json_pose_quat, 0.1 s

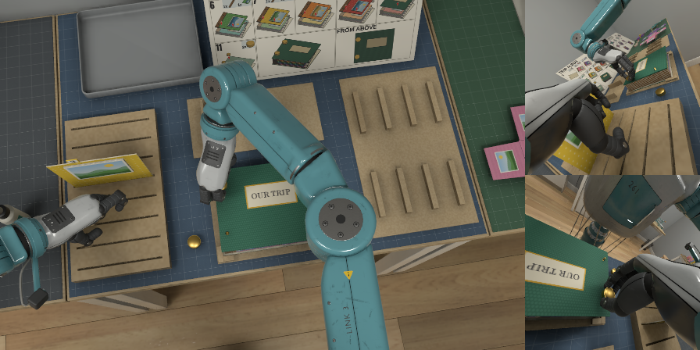R 551 -105 60, 0 0 -100, -87 49 0, 15, tips 15 32 124, 24 61 125, 6 63 125. L 506 93 82, 12 -32 -94, -57 75 -33, 27, tips 16 -18 107, 16 -77 107, 6 -43 74. Base. Camera 275 -143 979, 29 -4 -95, -14 -99 0
{"right": {"position": [0.551, -0.105, 0.060], "rotation": [0.001, -0.505, 0.863, -0.001], "gripper": 0.015, "thumb": [0.015, 0.032, 0.124], "index": [0.024, 0.061, 0.125], "middle": [0.006, 0.063, 0.125]}, "left": {"position": [0.506, 0.093, 0.082], "rotation": [0.008, -0.304, 0.937, -0.174], "gripper": 0.027, "thumb": [0.016, -0.018, 0.107], "index": [0.016, -0.077, 0.107], "middle": [0.006, -0.043, 0.074]}, "base": [0.000, 0.000, 0.000]}

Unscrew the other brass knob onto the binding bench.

{"right": {"position": [0.552, -0.105, 0.062], "rotation": [0.000, -0.505, 0.863, -0.001], "gripper": 0.001, "thumb": [0.016, 0.052, 0.117], "index": [0.022, 0.051, 0.121], "middle": [0.006, 0.052, 0.120]}, "left": {"thumb": [0.016, -0.017, 0.107], "index": [0.016, -0.077, 0.108]}}
